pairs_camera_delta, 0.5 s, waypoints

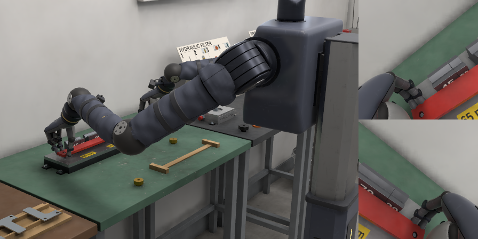R -115 -1 2046, -1 95 30, -80 -19 57, 28, tips 15 23 124, 24 66 126, 7 66 125, -10 42 56, -22 42 51. L -372 102 1717, -1 95 31, 80 19 -57, 28, tips 15 -25 124, 24 -68 125, 6 -68 125, -10 -42 56, -22 -41 51. Base. Camera 689, 1 -95 -31

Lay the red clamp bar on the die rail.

R: position x=-1 y=+13 z=+4 rotation rx=+0.0 ry=-0.1 rz=+0.0 grip=-15 thumb thumb_x=+3 thumb_y=+34 thumb_z=-13 index index_x=-3 index_y=-19 index_z=-7 middle middle_x=-1 middle_y=-16 middle_z=-7 ring ring_x=-1 ring_y=+0 ring_z=+0 little little_x=+0 little_y=+0 little_z=+0 | L: position x=+0 y=+14 z=+5 rotation rx=+0.0 ry=+0.0 rz=+0.1 grip=-15 thumb thumb_x=+3 thumb_y=-34 thumb_z=-13 index index_x=-2 index_y=+18 index_z=-6 middle middle_x=+0 middle_y=+17 middle_z=-7 ring ring_x=+0 ring_y=+0 ring_z=+1 little little_x=+1 little_y=+1 little_z=+0 | base forward=+0 left=+0 turn_left=+0.0
